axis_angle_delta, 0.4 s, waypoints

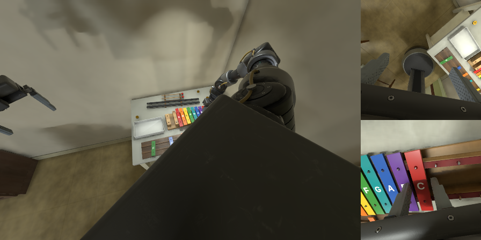R 321 -616 61, 13 18 -98, -56 -80 -22, 36. L 590 102 503, 0 0 -100, 0 -100 0, 110. Base. Head -49 57. Camera 96 -53 819, 36 -41 -84, -75 -66 0

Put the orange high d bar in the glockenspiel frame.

right position: 0.0 0.9 2.9; rotation: -0.79 -0.58 -0.22 0.1
left position: 0.0 0.1 -0.1
base: 0.0 0.0 0.0
head: 0.1 0.0
